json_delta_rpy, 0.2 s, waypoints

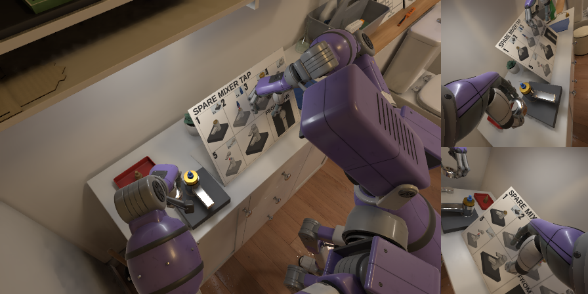R 447 -157 215, 0 0 -100, 99 14 0, 38, tips 15 20 125, 24 73 125, 6 73 126, -10 41 66. L 559 192 190, 0 1 -100, -43 90 0, 41, tips 15 -19 124, 24 -74 125, 6 -75 125, -10 -43 55. Camera 308 401 825, 27 -51 -82, -89 -45 -2

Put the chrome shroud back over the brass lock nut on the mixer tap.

{"right": {"position": {"x": 0.1, "y": 0.1, "z": 0.0}, "thumb": {"thumb_x": 0.1, "thumb_y": -0.4, "thumb_z": -0.9}, "ring": {"ring_x": 0.0, "ring_y": 0.0, "ring_z": 0.1}}, "left": {"position": {"x": 5.6, "y": -44.8, "z": 1.0}, "rotation": {"roll": 0.0, "pitch": 0.0, "yaw": -4.0}, "grip": 0.27, "thumb": {"thumb_x": 2.1, "thumb_y": -22.0, "thumb_z": -5.0}, "index": {"index_x": -1.0, "index_y": 11.0, "index_z": -2.0}, "middle": {"middle_x": -0.8, "middle_y": 11.0, "middle_z": -3.0}, "ring": {"ring_x": 0.0, "ring_y": 0.8, "ring_z": 0.6}}}
